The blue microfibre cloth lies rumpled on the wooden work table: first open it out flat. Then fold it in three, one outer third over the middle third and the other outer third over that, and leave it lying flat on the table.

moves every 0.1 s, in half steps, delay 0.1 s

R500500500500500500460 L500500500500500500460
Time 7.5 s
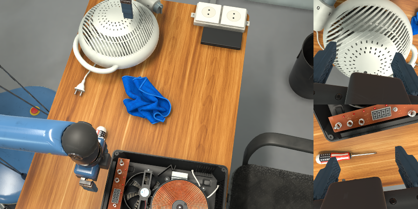C564 R456744316500600500480500402094e378694331 L476729443500600500480500402094e400694445

R501494503499498497460 L500498493501496498460
R501486506501496496460 L500498483499488497460
R499478512501492491500 L502498470499480494460
R499472516502488487460 L504498456498474492500
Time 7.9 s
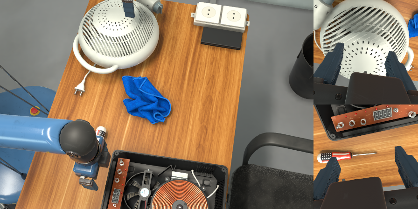C564 R456741318504600500483501401078e376695332 L477728439502600500489500401057e399694444

R500466517501486484466 L503498451498470489500
R500466517501486484500 L503496451498468489500
R500466517500486486500 L503496451500468490500
R500468517500488486500 L501498452500468490500
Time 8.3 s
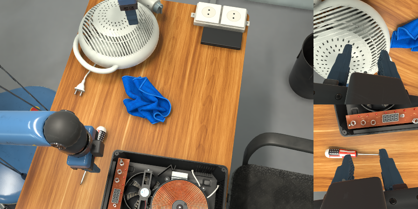C564 R456735321514599502493503400044e372697333 L477728430509600501510500401045e397695440

R502466518502488487500 L501498452500468490500
R502466518502486487500 L503496453500468490500
R502466518501486484500 L502496455498468489500
R500466517501488484500 L499494456498468489500
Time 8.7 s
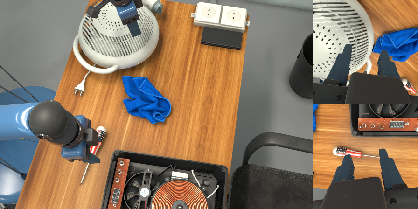C564 R457727325525597505504504400044e368699334 L478727419516599504534498406045e395696436

R500468517502488487500 L500496454498468489500
R500468517500488486500 L502498455500468490500
R500468517501486484500 L502498455500470490500
R502468518503486485500 L502496455498470489500
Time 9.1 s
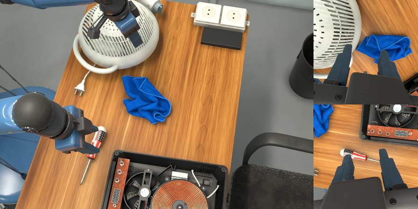C564 R456720329536593509514504401044e365700335 L478727409523597508556494418045e394696431

R502466518502488487500 L501496457498468489500
R503464517500488486500 L500496454500468490500
R502464518501486484500 L501496452500468490500
R502466518501486484500 L501496452498468489500
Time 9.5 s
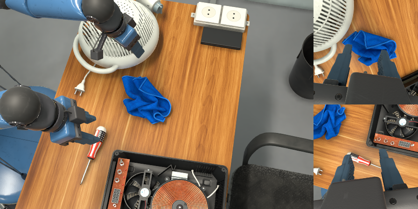C564 R457712333545588514524503403044e363701336 L479726399528595514574488434045e394695426

R501468516502488487500 L502496455498472492500
R500470514501490488500 L503496461499476494500
R499476512501492491500 L502496470499482494500
R499484509500494493500 L499498480499486494500
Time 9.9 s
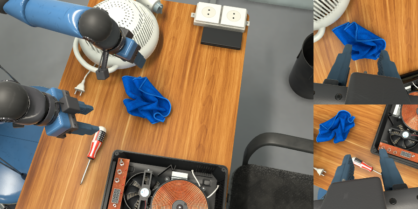C564 R457705336552583519533501406044e361702336 L479726389530593520585483451045e396691420

R499490504501496496500 L498498489499492497500
hold
hold
L500500500
R500504500 L500504500
